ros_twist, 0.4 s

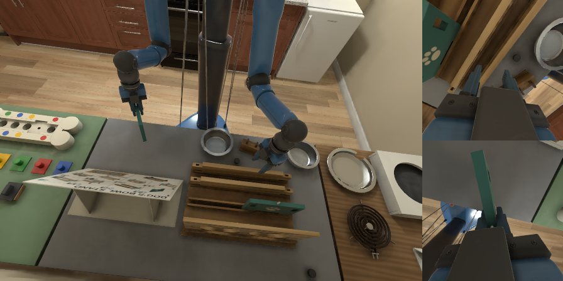R 424 -201 153, 20 5 -98, 58 -81 8, 19. L 505 357 141, 14 -18 -97, -81 -58 0, 48. Base. Camera 873 201 833, -51 -7 -86, -27 96 8

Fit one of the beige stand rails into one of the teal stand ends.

right_twist: {linear: {x: 0.000, y: 0.001, z: 0.000}, angular: {x: 0.00, y: 0.00, z: 0.00}}
right_gripper: {position: 0.000}
left_twist: {linear: {x: 0.001, y: 0.001, z: -0.001}, angular: {x: 0.00, y: 0.00, z: 0.00}}
left_gripper: {position: 0.048}
cmd_vel: {linear: {x: 0.007, y: 0.007}, angular: {z: 0.004}}
